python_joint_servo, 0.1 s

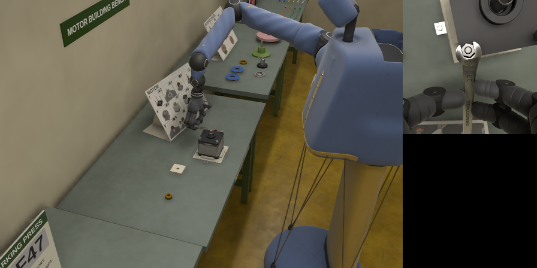R joints 100 37 -113 113 -68 -1 100, 701 -146 110, 4 6 -100, 42 90 7, 6, tips 0 -16 159, 15 13 160, -15 13 160. Torso joints 752. Base. Camera 416 1676 1319, 11 -82 -56, -99 -14 0
arm.servo_j([1.750, 0.638, -1.974, 1.971, -1.178, -0.011, 1.743])
arm.gripper.move(0.006)
arm.move_thumb(0.000, -0.016, 0.159)
arm.move_index(0.015, 0.013, 0.160)
arm.move_middle(-0.015, 0.013, 0.160)
torso.move(0.752)
base.move(0.000, 0.000, 0.000)

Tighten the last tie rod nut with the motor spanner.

arm.servo_j([1.748, 0.651, -1.970, 1.980, -1.186, -0.020, 1.845])
arm.gripper.move(0.000)
arm.move_thumb(0.000, -0.005, 0.152)
arm.move_index(0.015, 0.003, 0.155)
arm.move_middle(-0.015, 0.004, 0.155)
